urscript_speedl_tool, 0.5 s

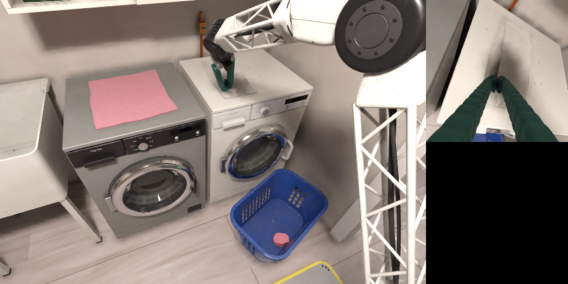R 82 621 1048, 12 78 61, 82 -43 38, 1. Camera 1518, 2 70 71, 100 -3 0

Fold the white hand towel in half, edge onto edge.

speedl(in_tool([0.003, 0.001, -0.012, 0.00, 0.00, 0.00]), a=5)
rq_move(224)
